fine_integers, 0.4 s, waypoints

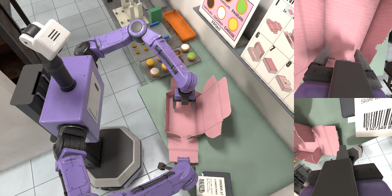R 514 -280 49, 8 37 -92, -6 -92 -38, 0. L 546 25 50, -1 -5 -100, -100 8 1, 80. Base. Camera 424 -507 1018, -6 52 -85, 100 -2 -8
51420,-28015,4890,-27504,1041,-1010,0,54584,2455,4992,20999,-22792,496,7958,0,0,0

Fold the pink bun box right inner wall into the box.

51009,-26307,2130,-27590,1024,-1036,14,54708,2283,1056,21012,-22759,523,7958,-3,1,5
